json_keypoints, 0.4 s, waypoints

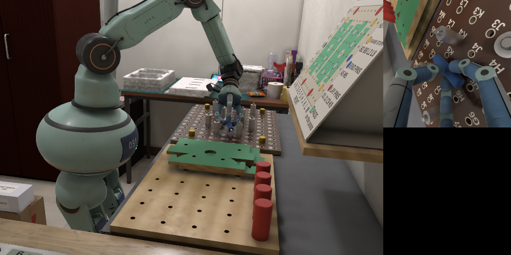R 415 144 935, 7 -78 -62, -5 61 -79, 14, tips 0 -12 145, 13 4 146, -18 8 147. Base. Camera 500 -1054 1311, -17 93 -32, 98 19 3
{"arm": {"points": [407.1, 238.0, 1009.0, 416.3, 133.3, 948.5, 414.5, 154.2, 921.6], "thumb": [0.0, -12.3, 145.2], "index": [12.8, 4.5, 145.9], "middle": [-17.6, 7.9, 147.0]}, "base": [0.0, 0.0, 0.000]}

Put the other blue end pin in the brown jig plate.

{"arm": {"points": [407.7, 237.7, 1044.2, 416.2, 137.5, 978.0, 415.1, 149.8, 962.3], "index": [9.4, 4.4, 144.7], "middle": [-14.2, 7.4, 145.9]}}
